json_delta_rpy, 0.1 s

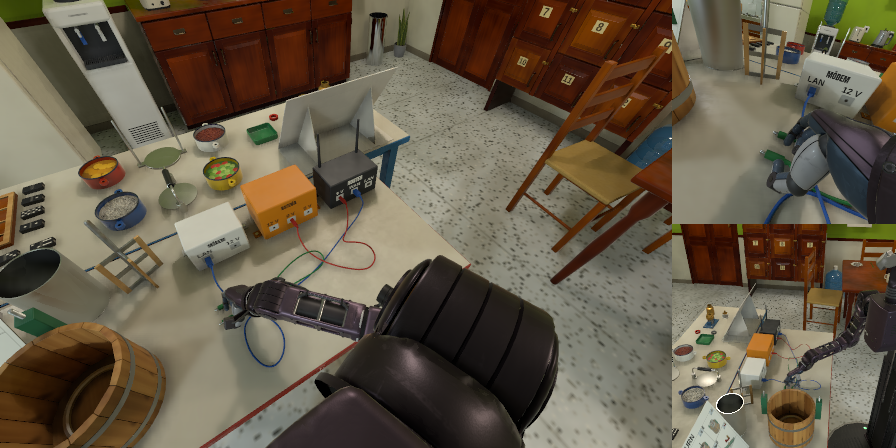R 458 -114 17, 15 46 -87, 95 -31 0, 12, tips 15 22 91, 14 57 92, 5 36 62, -8 34 55, -18 33 50. Base. Head -52 51. Camera 97 -63 688, 39 -50 -78, -79 -61 0

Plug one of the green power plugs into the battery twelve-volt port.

{"arm": {"position": {"x": 0.5, "y": 1.2, "z": -4.5}, "rotation": {"roll": 0.0, "pitch": 0.0, "yaw": 0.3}}}
